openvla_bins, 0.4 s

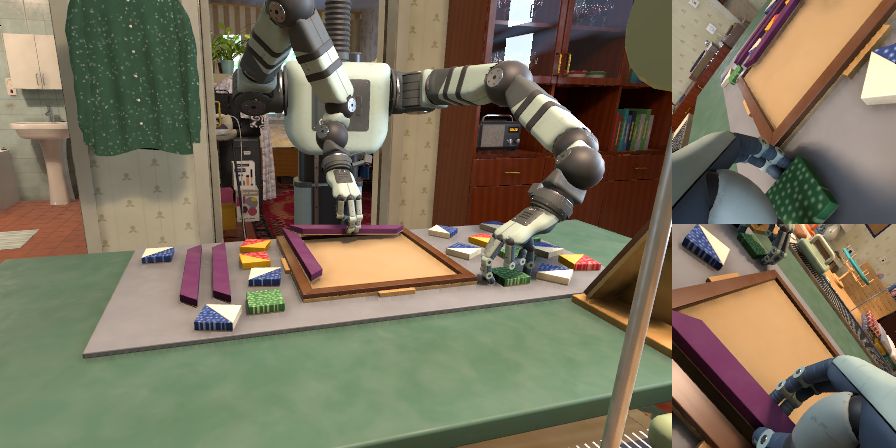R 27 4 902, -1 97 26, 27 25 -93, 20, tips 14 25 104, 20 58 105, 6 57 105, -9 37 47. L 287 83 726, -2 96 28, 96 -6 27, 60, tips 12 -3 105, 20 -75 105, 5 -76 105, -8 -34 55. Base. Camera 297, 1 -96 -28

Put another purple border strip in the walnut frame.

132 136 132 125 135 118 15 128 128 128 128 128 128 128 128 128 128 128 128 128 128 128 128 128 128 190 128 128 128 128 128 128 128 129 128 128 128 128 128 128 128
